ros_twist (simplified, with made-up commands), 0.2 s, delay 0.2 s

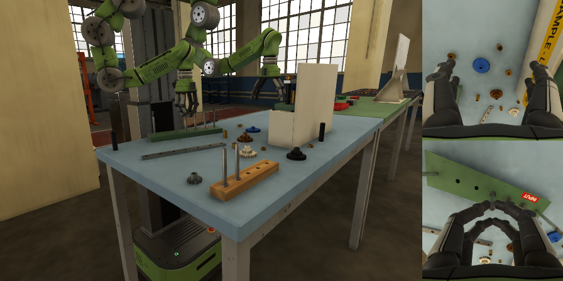R 188 -39 961, 1 -1 -100, -1 100 -1, 4, tips 19 -10 146, 18 10 146, -18 5 145, -18 -6 145. L 406 260 1009, 0 0 -100, 100 0 0, 126, tips 18 74 147, 18 -74 147, -18 -74 147, -18 74 147. Base. Camera 965 -683 1118, -68 68 -27, 72 70 -3

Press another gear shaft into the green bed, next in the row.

right_twist: {linear: {x: 0.000, y: -0.002, z: 0.007}, angular: {x: 0.00, y: 0.00, z: 0.00}}
right_gripper: {position: 0.000}
right_thumb: {thumb_x: 0.000, thumb_y: -0.013, thumb_z: 0.010}
right_index: {index_x: 0.000, index_y: 0.026, index_z: 0.011}
right_middle: {middle_x: 0.000, middle_y: 0.025, middle_z: 0.013}
right_ring: {ring_x: 0.000, ring_y: -0.025, ring_z: 0.016}
left_twist: {linear: {x: 0.000, y: 0.000, z: 0.000}, angular: {x: 0.00, y: 0.00, z: 0.00}}
left_gripper: {position: 0.126}
left_thumb: {thumb_x: 0.000, thumb_y: 0.000, thumb_z: 0.000}
left_index: {index_x: 0.000, index_y: 0.000, index_z: 0.000}
left_middle: {middle_x: 0.000, middle_y: 0.000, middle_z: 0.000}
left_ring: {ring_x: 0.000, ring_y: 0.000, ring_z: 0.000}
cmd_vel: {linear: {x: 0.000, y: 0.000}, angular: {z: 0.00}}
